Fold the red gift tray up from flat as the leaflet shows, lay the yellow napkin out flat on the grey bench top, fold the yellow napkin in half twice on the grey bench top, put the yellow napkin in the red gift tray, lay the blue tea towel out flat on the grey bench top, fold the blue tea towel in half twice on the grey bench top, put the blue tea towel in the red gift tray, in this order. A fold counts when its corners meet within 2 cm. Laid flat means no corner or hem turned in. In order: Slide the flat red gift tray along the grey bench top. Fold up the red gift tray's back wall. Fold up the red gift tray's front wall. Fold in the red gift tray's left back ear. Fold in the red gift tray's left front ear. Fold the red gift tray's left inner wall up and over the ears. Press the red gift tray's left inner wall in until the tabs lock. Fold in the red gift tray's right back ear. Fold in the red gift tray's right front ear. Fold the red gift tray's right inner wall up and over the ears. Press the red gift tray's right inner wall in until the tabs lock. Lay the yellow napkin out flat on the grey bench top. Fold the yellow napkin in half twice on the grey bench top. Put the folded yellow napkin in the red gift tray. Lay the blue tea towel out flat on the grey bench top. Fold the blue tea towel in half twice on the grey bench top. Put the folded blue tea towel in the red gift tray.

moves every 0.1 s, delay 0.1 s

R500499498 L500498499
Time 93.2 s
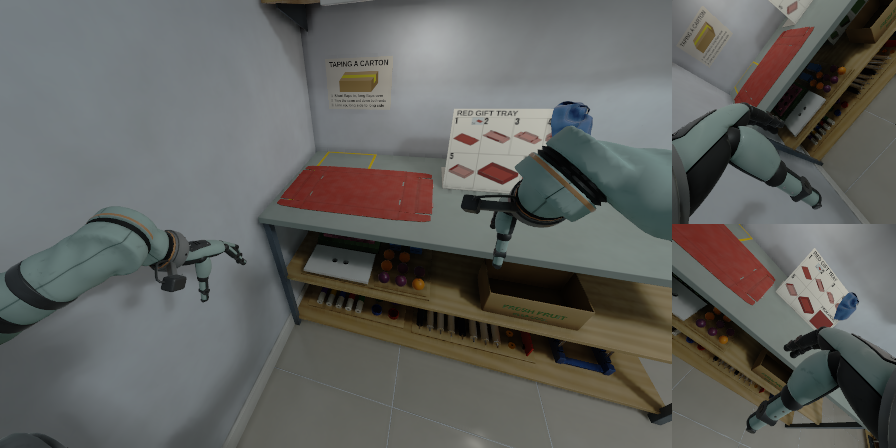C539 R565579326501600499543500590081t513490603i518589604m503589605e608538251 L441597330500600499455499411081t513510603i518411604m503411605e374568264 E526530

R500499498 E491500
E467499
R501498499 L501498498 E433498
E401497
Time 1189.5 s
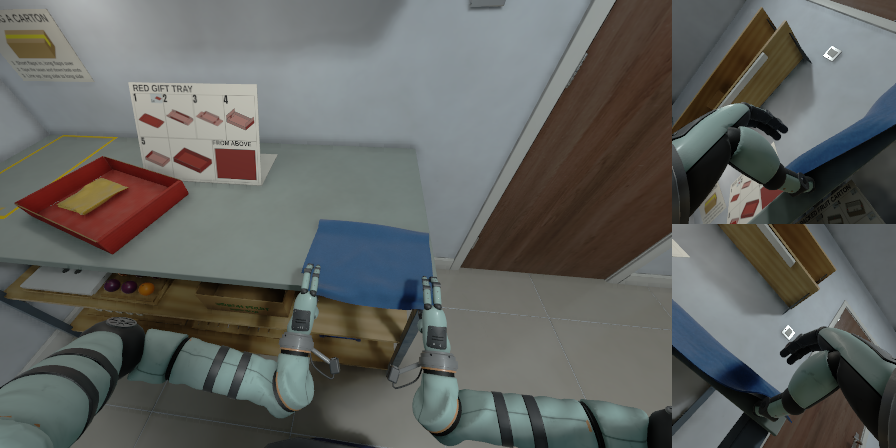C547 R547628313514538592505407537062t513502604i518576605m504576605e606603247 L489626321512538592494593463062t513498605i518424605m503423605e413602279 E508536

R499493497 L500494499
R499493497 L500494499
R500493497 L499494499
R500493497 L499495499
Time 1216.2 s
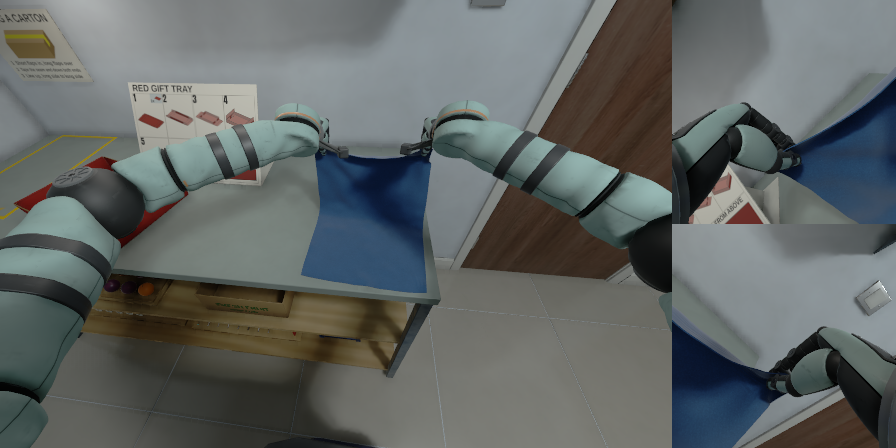C547 R553584382507592538512461591000t513530606i518540605m503539606e593555284 L495584387505592539486540409000t513470605i518458605m504458606e427553306 E508536

R500502483501500500500 L500506486502500500500
R500503483e510502495 L499506486
R499504483501500500500 L498506485501500499500
R498505484501500500500 L498505485502500499500
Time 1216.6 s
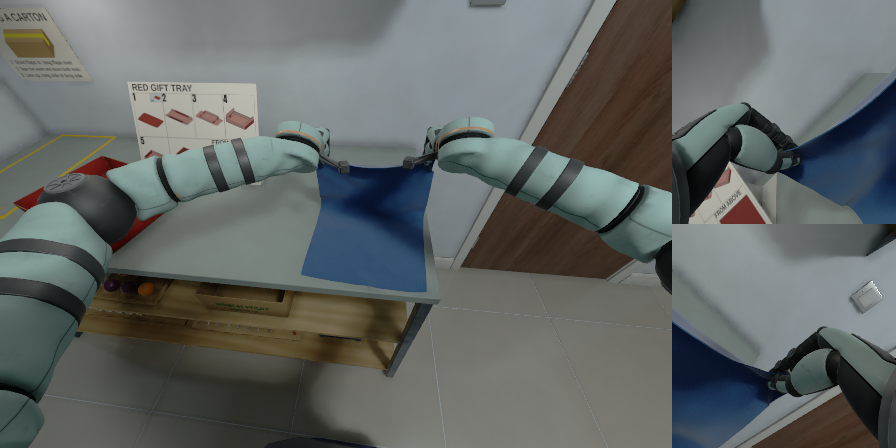C547 R554586374507591541512459590000t513530606i518540605m503539606e600557279 L495587381506591542486542410000t513470605i518458605m504458606e422555304 E508536

R498505484501500500500 L498505485
R498505484502500500500 L498506485501500500500
R497507484502500500500 L497505485502500500500
R497507484 L497506485
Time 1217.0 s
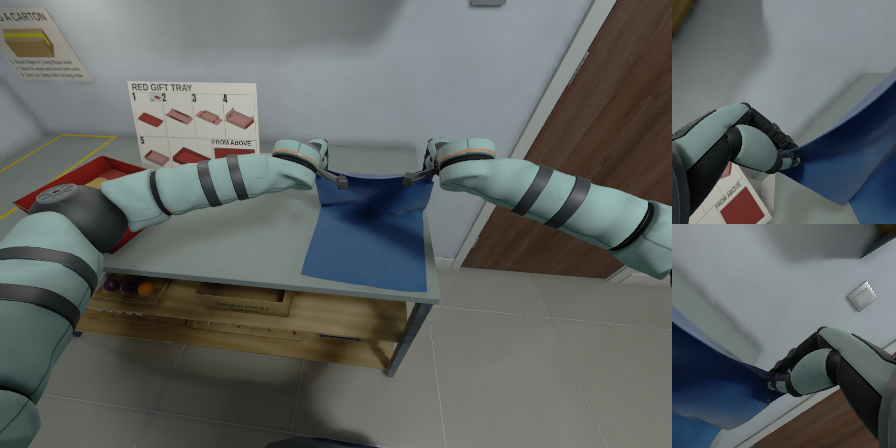C547 R553588368507590543512457589000t513530606i518540605m503539606e603559277 L494590375506590544487545411000t513470605i518458605m504458606e420557303 E508536

R497506484501500500500 L497506486501500500500e495504497
R498505484502500500500 L498507486502500500500
R498507484502500500500 L498507486
R498507485 L498508486501500500500
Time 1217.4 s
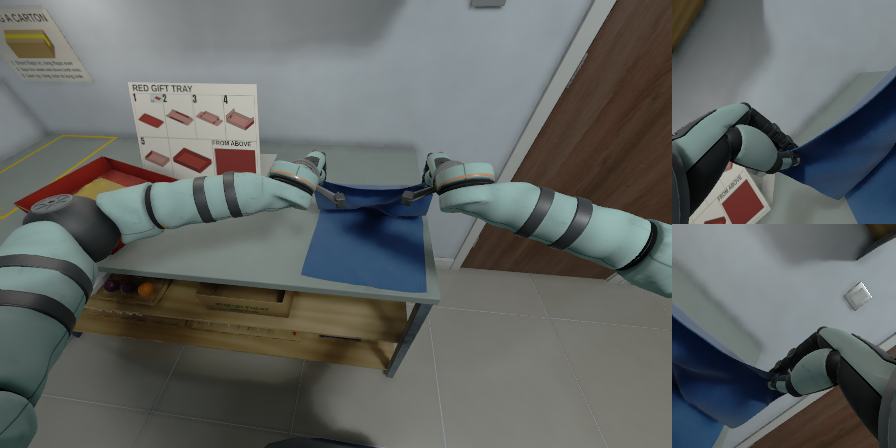C547 R551593361507589546512454588000t513530606i518540605m503539606e606564274 L493594369506588547487547413000t513470605i518458605m504458606e416561301 E508536

R498507486501500499500 L498507488502500500500
R498508486502500499500e503505496 L498508488
R498509486502500500500 L498508488501500500500
R498509486 L498509488501500500500
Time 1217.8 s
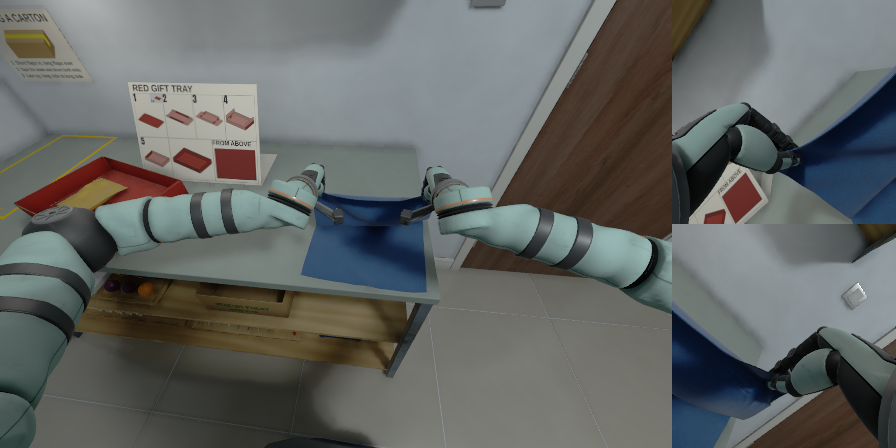C547 R551596356508588548511452587000t513530606i518540605m503539606e608566273 L492597365507587548487549414000t513470605i518458605m504458606e414564300 E508536

R497509487501500500500 L498509487502500500500
R497509487502500499500 L498508488e497506498
R498510487502500499500 L498508488502500499500
R499509487502500500500 L498509487
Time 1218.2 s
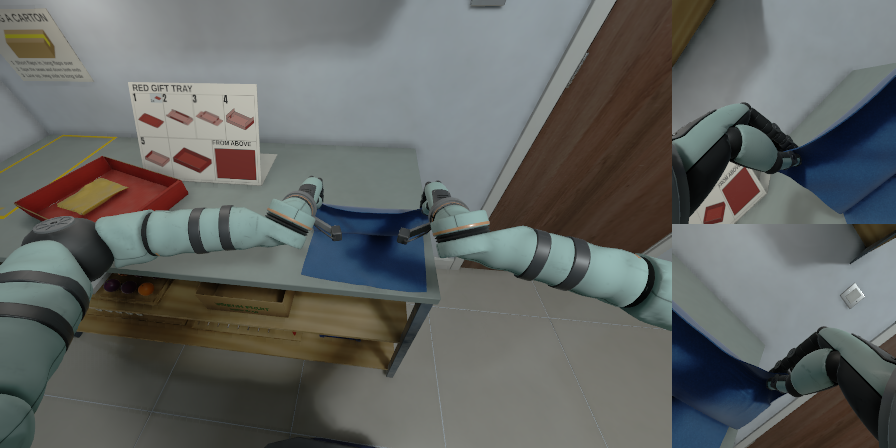C547 R550601350509586550511449585000t513530606i518540605m503539606e609571270 L491602359507586551487551415000t513470605i518458605m504458606e412568298 E508536

R499510486 L498509487501500500500
R499510486501500500500 L498508487502500500500
R498510487502500499500e501507495 L499510487
R497511487502500500500 L499510488501500500500
